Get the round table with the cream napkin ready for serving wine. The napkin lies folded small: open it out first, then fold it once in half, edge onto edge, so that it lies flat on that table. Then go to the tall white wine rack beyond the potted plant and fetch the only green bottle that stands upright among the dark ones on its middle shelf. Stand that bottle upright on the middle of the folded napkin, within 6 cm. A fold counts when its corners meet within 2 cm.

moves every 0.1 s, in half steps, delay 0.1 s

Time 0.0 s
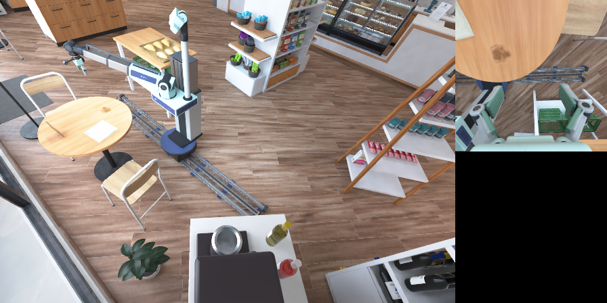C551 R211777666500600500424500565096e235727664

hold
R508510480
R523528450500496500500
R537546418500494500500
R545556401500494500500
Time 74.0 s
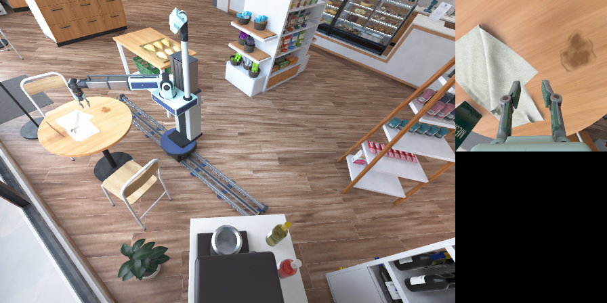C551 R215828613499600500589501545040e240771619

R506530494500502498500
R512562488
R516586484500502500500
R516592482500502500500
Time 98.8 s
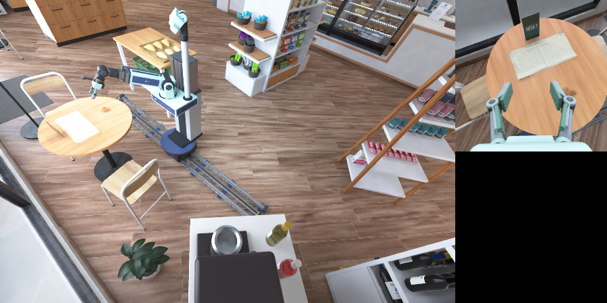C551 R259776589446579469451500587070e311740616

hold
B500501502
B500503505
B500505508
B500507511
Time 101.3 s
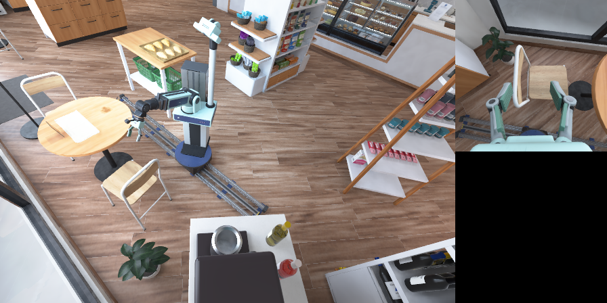C551 R374776480471579446412500547070e403740530

B539557562
B543556563
B547555564
B550554565
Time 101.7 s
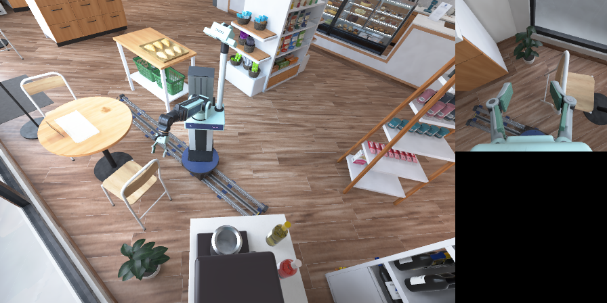C551 R424776448481579441405500530070e443740503

B554553566
B557550566
B560547566
B562545566
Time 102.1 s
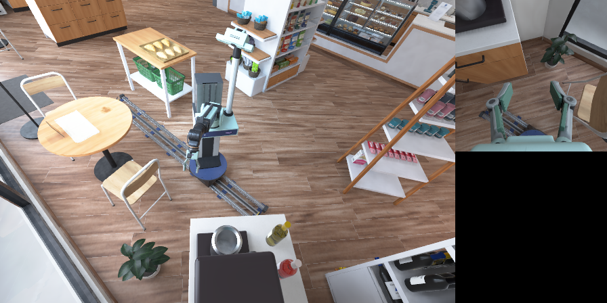C551 R479776419493579439401500511070e488740477

B564542566
B566537566
B567534566
B567530565
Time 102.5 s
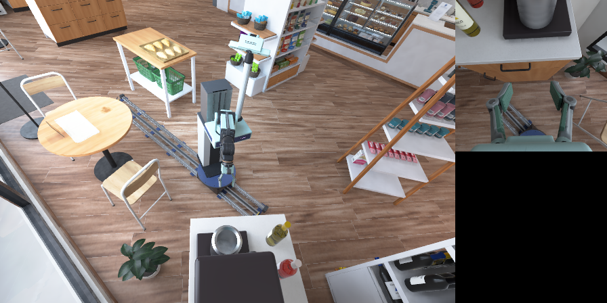C551 R543776394507579439401500488070e545740450

B566526564
B565522563
B565518562
B563515560
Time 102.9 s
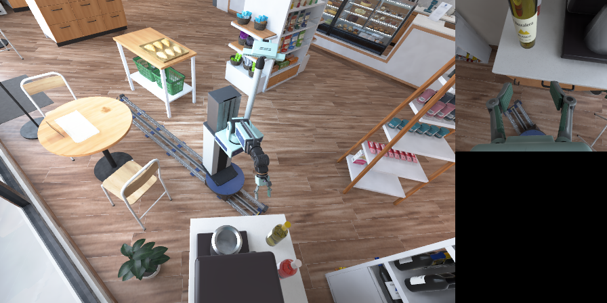C551 R598776380519579441405500469070e587740435

B561511559
B558507558
B555505556
B552503554
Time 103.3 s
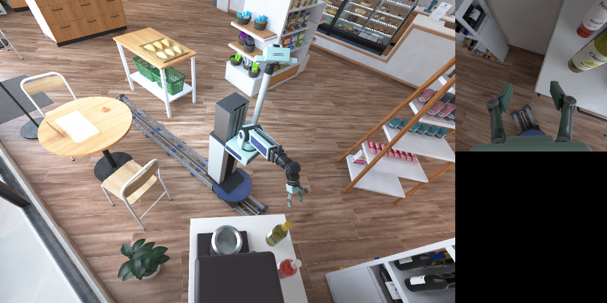C551 R639776374528579445411500455070e614740427

B549500552
B546498550
B542497547
B538496545
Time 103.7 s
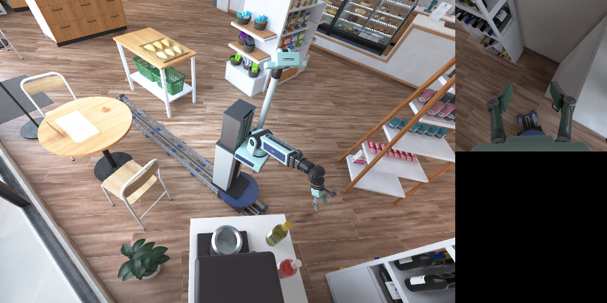C551 R677776372536579450419500441070e645740421

B535495543
B532494540
B529494537
B526494535
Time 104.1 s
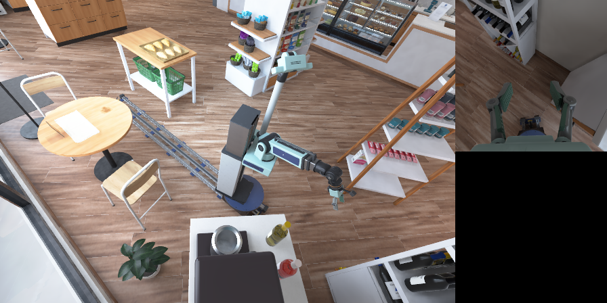C551 R706776375542579455427500431070e667740419

B523494532
B520494529
B517494525
B514495522
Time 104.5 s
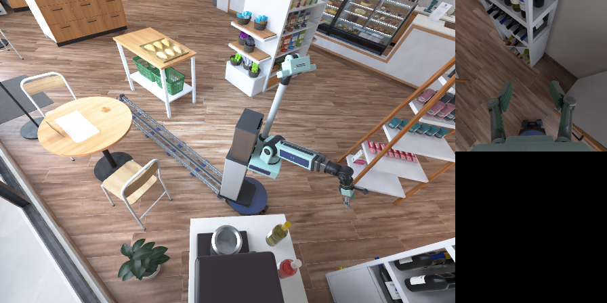C551 R727776380547579460435500424070e685740419

B512496519
B510496517
B508496513
B506497510
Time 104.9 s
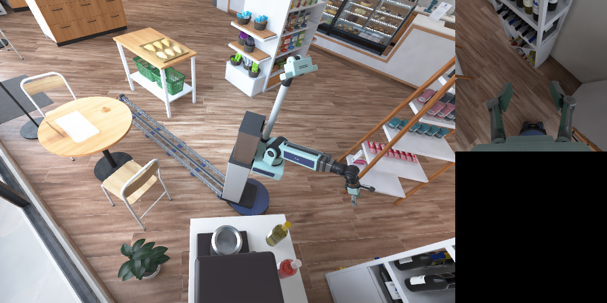C551 R736776383549579462439500421070e691740420

B504499506
B502500503
hold
hold
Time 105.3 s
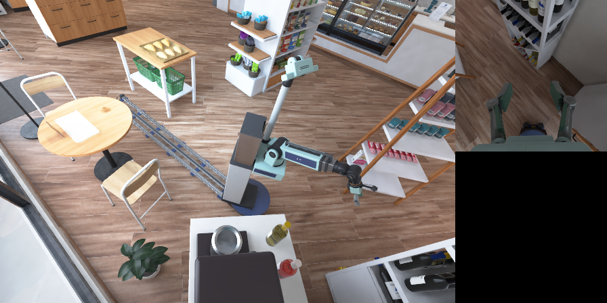C551 R740776384550579463441500419070e694740421

R532500482496506496490
R564500465490514494500
R595500447486520490500
R607500441484522490500
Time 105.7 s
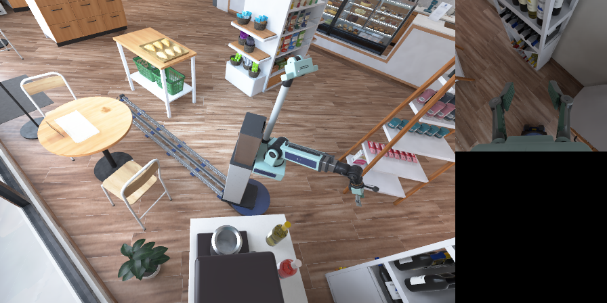C551 R744776382550577460438499421060e698741420

R611498437484524488500
R615498437482524488500
R615498437482524488500
R615500437482524488500
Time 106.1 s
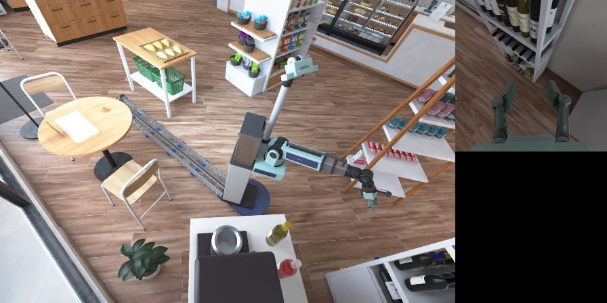C551 R765776370548568445427496432060e720744415

R613500437482524486500
R613500437482524486500
R613498439482524486500
R613498437482524488500
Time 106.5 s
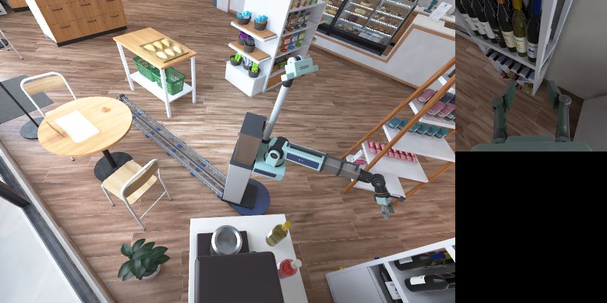C551 R784776359544559432417496444060e741748410

R613498437482524488500
R615500437482524488500
R613500437484524488500
R611500439484522488500
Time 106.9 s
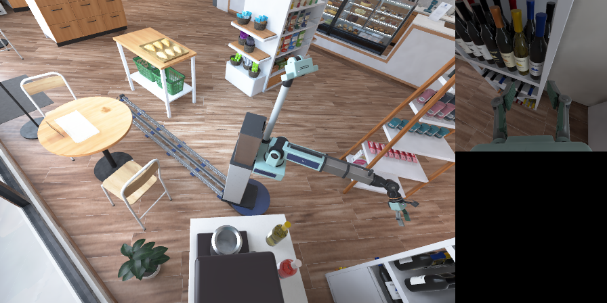C551 R801775350538550422411497455060e758751406

R603498443484520488500
R589498451486518490500
R558500469490512494500
R530500484
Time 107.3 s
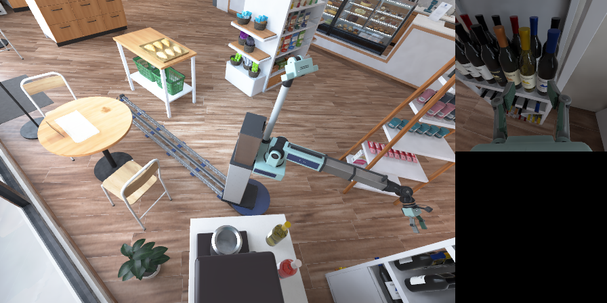C551 R819775340530540413406499467060e780756400

hold
hold
hold
R510498470
R519498438
